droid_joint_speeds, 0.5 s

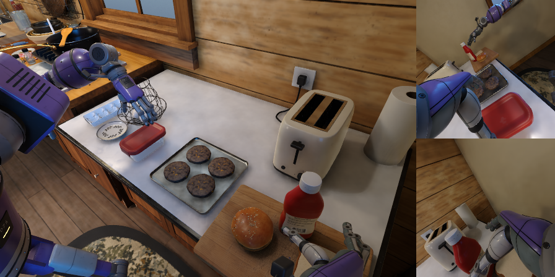R joints 93 44 -71 78 -80 21 -136, 682 -99 178, 13 89 -45, 99 -14 2, 96, tips 15 -11 123, 21 101 126, 4 104 125, -13 104 121. L joints -30 54 72 126 107 -82 -42, 272 390 152, 1 -3 -100, -69 72 -3, 96, tips 15 23 117, 21 -116 118, 4 -117 119, -13 -117 115. Torso joints 430. Camera 484 -301 613, 3 76 -65, 99 -10 -7

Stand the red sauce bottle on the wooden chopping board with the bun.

done
